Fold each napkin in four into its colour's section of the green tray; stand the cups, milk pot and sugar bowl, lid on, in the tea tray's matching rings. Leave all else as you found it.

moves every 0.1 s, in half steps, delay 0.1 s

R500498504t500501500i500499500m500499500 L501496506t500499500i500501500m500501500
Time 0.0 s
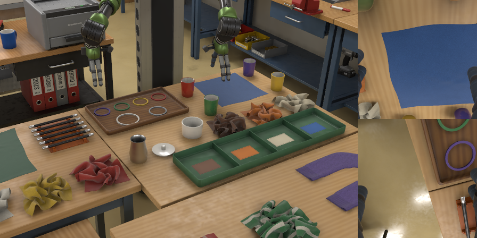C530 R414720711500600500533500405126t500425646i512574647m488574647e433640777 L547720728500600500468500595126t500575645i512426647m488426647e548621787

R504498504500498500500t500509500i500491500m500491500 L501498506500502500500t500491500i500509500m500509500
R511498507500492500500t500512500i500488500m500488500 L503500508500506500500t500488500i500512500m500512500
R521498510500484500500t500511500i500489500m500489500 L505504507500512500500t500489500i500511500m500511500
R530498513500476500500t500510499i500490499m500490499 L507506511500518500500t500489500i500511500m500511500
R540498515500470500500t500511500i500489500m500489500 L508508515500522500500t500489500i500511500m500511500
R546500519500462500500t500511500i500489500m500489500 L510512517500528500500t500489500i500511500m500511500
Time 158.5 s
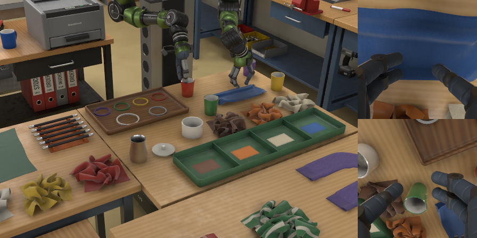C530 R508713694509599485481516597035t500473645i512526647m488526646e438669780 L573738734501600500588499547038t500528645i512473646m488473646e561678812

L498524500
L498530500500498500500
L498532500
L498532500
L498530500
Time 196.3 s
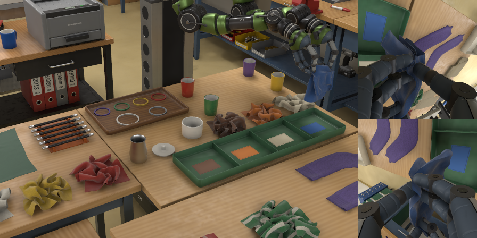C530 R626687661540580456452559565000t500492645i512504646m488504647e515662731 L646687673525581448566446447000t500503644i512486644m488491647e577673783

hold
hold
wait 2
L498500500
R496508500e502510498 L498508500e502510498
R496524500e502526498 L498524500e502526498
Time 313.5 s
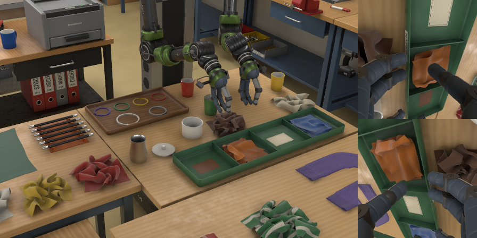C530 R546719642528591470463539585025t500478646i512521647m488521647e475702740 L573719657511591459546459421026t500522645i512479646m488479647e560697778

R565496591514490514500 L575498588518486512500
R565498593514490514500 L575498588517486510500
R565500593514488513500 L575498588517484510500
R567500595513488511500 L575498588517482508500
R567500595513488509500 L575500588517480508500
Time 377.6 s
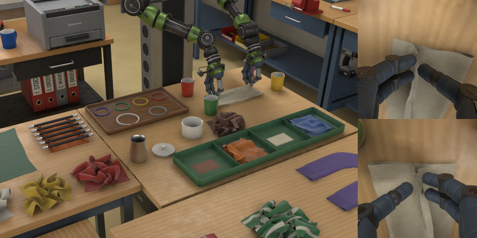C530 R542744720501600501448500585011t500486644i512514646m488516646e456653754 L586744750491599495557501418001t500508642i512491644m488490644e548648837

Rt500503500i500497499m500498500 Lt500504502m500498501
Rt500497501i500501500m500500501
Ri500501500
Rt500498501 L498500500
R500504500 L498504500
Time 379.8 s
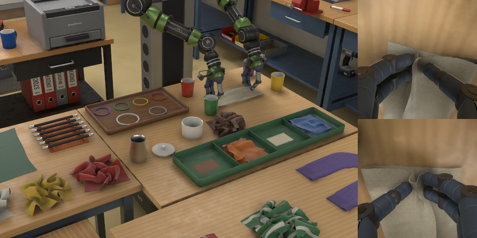C530 R542749720501600501448500585013t500485646i512514646m488515647e458653754 L586749750490599494556501417012t500515646i512486646m488486646e549649834

L498504500
Li500499501
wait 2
L500502500
Rt500499500i500501501 L500500500i500498502
L502500498
L503500494
L503502494
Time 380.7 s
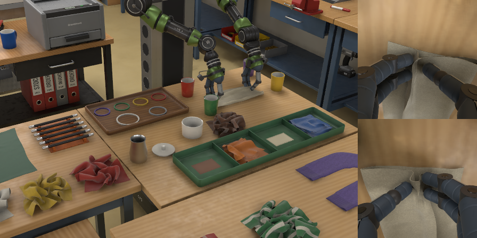C530 R542749720501600501448500585013t500485646i512514646m488515647e459653754 L586749750490599494556501417012t500515646i512486646m488486646e549649834

L502506496
hold
hold
R500502500
Li500500501
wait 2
Ri500502500
hold
R500504500t500500499 L500504500
hold
Li500501500
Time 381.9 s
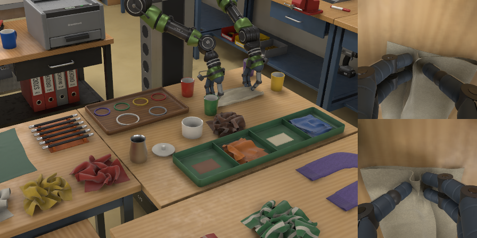C530 R542749720501600501448500585013t500484645i512514646m488515647e459653754 L586749749490599495556501417012t500515646i512486647m488486646e549650833

Rt500499500i500502501
Rt500502499i500499500m500497499
Rt500507498i500495499m500494498
Rt500511496i500492497m500491497
hold
Ri500496499 Li500499501
Rt500500501i500499500m500499500
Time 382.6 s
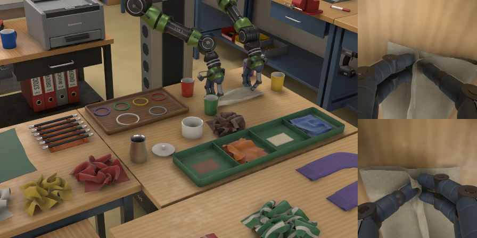C530 R542749720501600501448500585000t500493642i512509644m488508644e459653754 L586749749490599494556501417012t500515646i512486646m488486646e549650834

Rt500497502i500501501m500501501 L500502500
Rt500496502m500502501 Lt500502500i500497501m500497500
R498500504t500493502i500505502m500506502 L500504502t500512499i500487500m500489500
R495500507t500486502i500514502m500514502 L498504504t500513500i500482500m500487500
R493500509t500479502i500521502m500521502 L497504506i500481500
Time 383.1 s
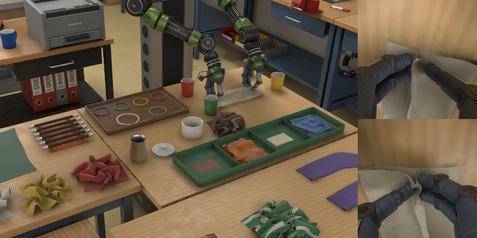C530 R542749720501600501448500585004t500488644i512510645m488510645e459653754 L586749749490599494556501417021t500520645i512483646m488481646e549650834

R491502511t500480501i500521501m500520501 L493504509i500483501
R491502513t500483501i500519501m500518501 L493504509
R491504513t500488500i500515500m500514500 L493504509i500491501
Ri500512501m500511500
Rt500499500m500508500 Li500494502
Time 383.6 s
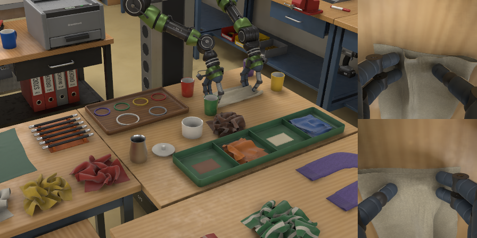C530 R541749722501600501448500585050t500465645i512532646m488532646e457653754 L586749750490599494556501417039t500527645i512469645m488473647e549649834

R496502504t500503500i500501501m500499500 Lt500498500i500497501m500501500
Rt500510498i500493499m500491499 Lt500495499i500502501m500504500
Rt500516496i500487498m500485498 Lt500491498i500505500m500507499
Rt500516496i500487498m500485498 Li500506500
R500502500t500495502i500503502m500503501 Lt500496499i500504500
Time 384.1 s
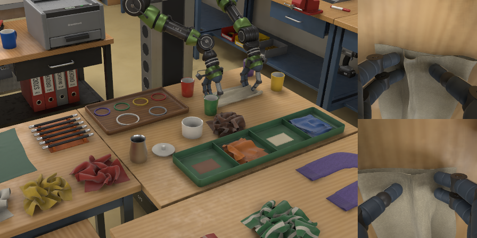C530 R541749723501600501448500585033t500476643i512526645m488526645e457653754 L585749750490599495556501417030t500522644i512471645m488477646e549649835

Ri500509502 Lt500498500i500504501m500503500
Lt500500501m500501500
Ri500509502m500507501 Lt500501501i500501501
Ri500507502m500505501 Li500501501
Rt500498500i500506502 L500504502498500500500
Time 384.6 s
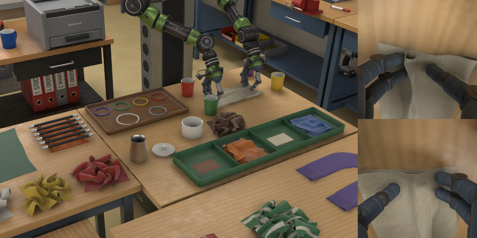C530 R541749723501600501448500585044t500469645i512530646m488530646e457653754 L585749750490599495556501417025t500519645i512474646m488480646e549649835

Rm500503501 Lm500499501
Ri500506501m500503501
Lt500501501i500500501
Rm500502500
hold
Rm500501500
hold
R498500500i500503501 L500502500500500500500i500501501
R498494500m500500501 L500498498502500502500
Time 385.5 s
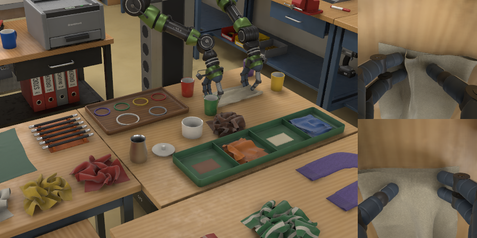C530 R541749723501600501448500585048t500467645i512533646m488533647e457653754 L585749750490599494556501417026t500520645i512474646m488479647e549649835

R498488500 L503496494502500504500
R498486500m500499500 L505496491504500504500m500501500
R496480500i500498500m500498499 L505500491504500504500
R492478503i500497499
R492480503 L500504498t500499500i500501500
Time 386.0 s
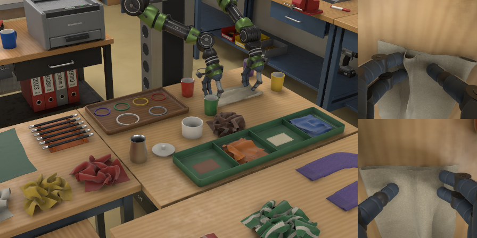C530 R540747723501600501448500585049t500467645i512535647m488532647e455653754 L586749749488599497556504417026t500520646i512474647m488480647e549650833

R494486503i500498499
hold
Ri500499500 Lm500501500
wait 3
L498504502
L498506502i500501500
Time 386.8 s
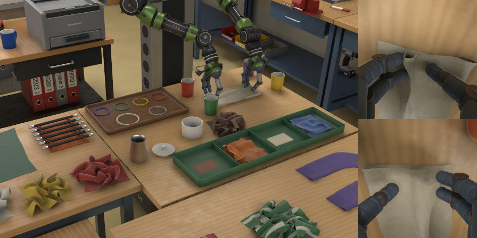C530 R540744723501600501448500585047t500467645i512531646m488531646e453652755 L586749749488599497556505417024t500519645i512475647m488481647e550650832

hold
hold
L498506502
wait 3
L497506506t500505500i500498500m500496500
L495506509t500512500i500494500m500490500
L493506511t500515500i500492500m500487500
L493506511t500515501i500491501m500489500
L493504511t500513501i500492501
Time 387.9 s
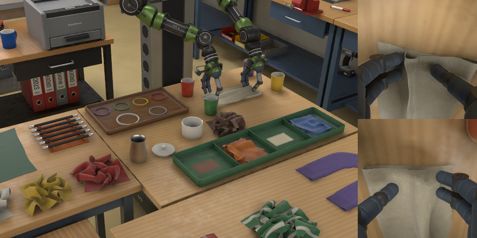C530 R540744723501600501448500585047t500467645i512531646m488531646e454652755 L586749750488599497556505417038t500527644i512472646m488472647e549650833

L493504511t500511501i500493500
Lt500510501i500494500
L496506504t500509501
Li500499500
Lt500501501i500501500m500502500
